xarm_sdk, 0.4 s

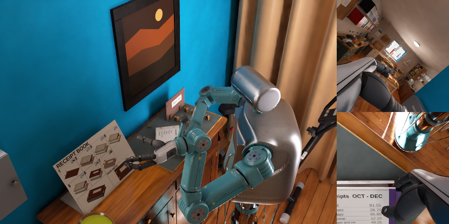R 407 -229 70, 75 -47 -46, -35 31 -89, 34, tips 15 26 124, 21 75 125, 4 76 125. L 465 407 611, 99 -11 0, -11 -99 0, 96, tips 15 12 123, 21 -106 124, 4 -106 125. Base. Camera 229 1176 1339, 12 -80 -59, -99 -13 -3
right.set_servo_cartesian([407.4, -228.6, 69.7, -117.4, 4.0, -124.2])
right.set_gripper_position(298)
right.move_thumb(15.5, 26.5, 124.2)
right.move_index(21.2, 74.5, 125.4)
right.move_middle(4.5, 75.8, 124.9)
left.set_servo_cartesian([464.8, 407.3, 611.1, 68.5, -89.9, 105.0])
left.set_gripper_position(850)
left.move_thumb(15.1, 12.0, 123.1)
left.move_index(21.2, -105.6, 124.2)
left.move_middle(4.1, -106.2, 125.3)
base.move(0.0, 0.0, 0.0)

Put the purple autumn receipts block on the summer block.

right.set_servo_cartesian([376.6, -164.4, 72.9, -121.8, 6.3, -126.2])
right.set_gripper_position(296)
right.move_thumb(15.4, 24.2, 124.3)
right.move_index(21.2, 71.6, 125.6)
right.move_middle(4.0, 72.4, 125.8)
left.set_servo_cartesian([464.8, 407.6, 611.1, 69.0, -89.9, 104.4])
base.move(0.0, -0.1, 0.0)
